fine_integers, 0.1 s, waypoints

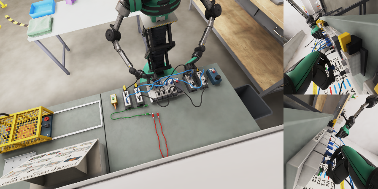R 533 -187 92, 96 23 -17, -23 97 7, 2, tips 18 34 106, 19 57 108, 6 45 62, -10 43 55, -22 42 50. L 536 82 107, 96 -13 -26, 13 99 0, 3, tips 17 -34 106, 18 -58 108, 7 -45 63, -10 -43 55, -22 -42 51. Base. Camera 1037 -351 992, -46 3 -89, 25 96 -9
53288,-18673,9177,-1481,17430,2275,182,1829,3444,10568,1861,5743,10771,619,4508,6244,-992,4282,5541,-2188,4244,5024,53606,8231,10729,1244,18278,-939,266,1725,-3395,10613,1831,-5782,10791,661,-4540,6266,-999,-4331,5541,-2237,-4224,5093,0,0,0

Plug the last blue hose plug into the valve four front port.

53287,-18676,8523,-1508,17472,2239,0,1851,3960,10343,1988,5064,10377,619,4437,6335,-1005,4232,5570,-2150,4243,5021,53596,8220,10723,1250,18356,-970,48,1759,-4071,10231,1938,-5028,10362,663,-4445,6323,-1038,-4275,5586,-2177,-4217,5055,-11,-17,1
